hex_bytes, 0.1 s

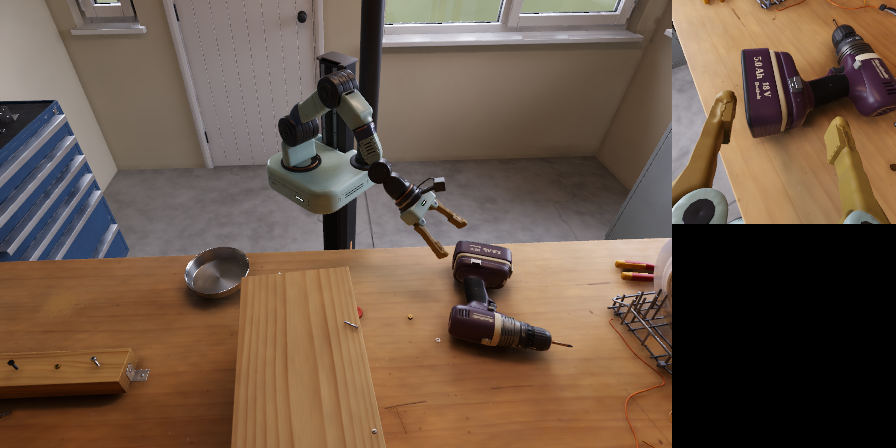R 259 636 682, 73 56 -39, -56 17 -81, 88. Camera 1646, -1 66 76, 100 1 0

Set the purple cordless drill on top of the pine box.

81F8247E48328348CA85F
